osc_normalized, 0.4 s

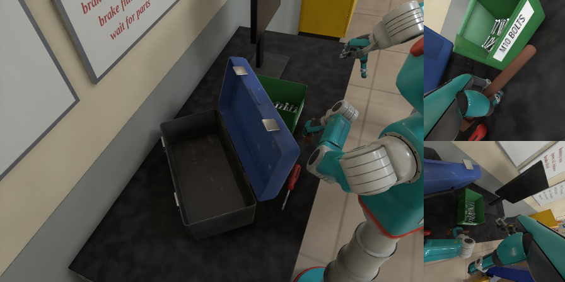R 252 40 1425, 0 0 -100, 100 0 0, 63, tips 10 -8 81, 14 69 82, 3 70 83, -8 70 80, -19 69 68. L 357 24 1051, -4 4 -100, -71 -71 0, 0, tips 11 -36 77, 14 -38 82, 3 -32 79, -8 -33 78, -18 -38 72. Camera -214 512 1902, 62 -15 -77, -34 -93 -9

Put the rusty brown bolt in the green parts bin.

[0.000, 0.000, 0.000, 0.000, 0.000, 0.000, -1.00, 0.000, 0.000, 0.000, 0.000, 0.000, 0.000, 0.000, 0.000, 0.000, 0.000, 0.000, 0.000, 0.000, 0.000, 0.000, 0.017, -0.019, 0.062, 0.004, -0.004, -0.014, 1.00, 0.000, 0.000, 0.000, 0.000, 0.000, 0.000, 0.000, 0.000, 0.000, 0.000, 0.009, 0.000, 0.000, 0.000, 0.000]
